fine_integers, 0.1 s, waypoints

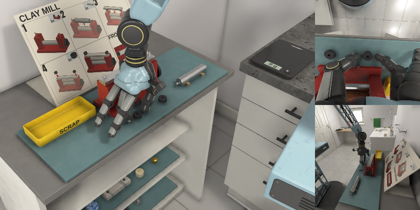R 614 76 36, 0 0 -100, 17 99 0, 40, tips 0 -33 176, 30 125 157, 0 31 178, -30 125 156. Camera 101 723 736, 44 -64 -63, -82 -57 1
61353,7584,3579,2633,31294,75,4015,0,-3294,17583,3034,12480,15679,0,3051,17764,-3035,12527,15640

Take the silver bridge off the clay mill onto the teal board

61351,7585,8578,2437,31305,71,4032,0,-3328,17585,3034,12388,15744,0,3117,17756,-3034,12479,15720
